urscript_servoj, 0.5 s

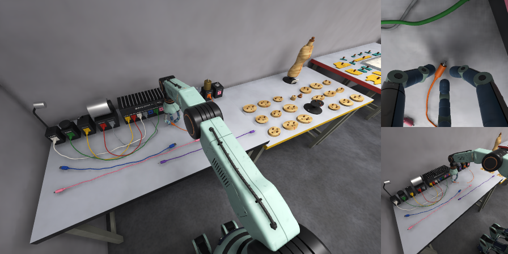R joints -4 65 33 -1 73 66, 679 51 30, 0 0 -100, 47 -88 0, 23, tips 0 -26 147, 16 9 147, -12 7 146. Torso joints 255. Base. Camera 47 181 681, 62 -24 -75, -37 -93 0
servoj([-0.0716, 1.1355, 0.5766, -0.0095, 1.2759, 1.1554])
rq_move(214)
set_thumb([0.000, -0.026, 0.147])
set_index([0.016, 0.009, 0.147])
set_middle([-0.012, 0.007, 0.146])
set_torso([0.255])
set_base([0.000, 0.000, 0.0000])

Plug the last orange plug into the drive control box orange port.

servoj([-0.0679, 1.1363, 0.5787, -0.0091, 1.2736, 1.1428])
rq_move(221)
set_index([0.012, 0.007, 0.147])
set_middle([-0.010, 0.006, 0.147])
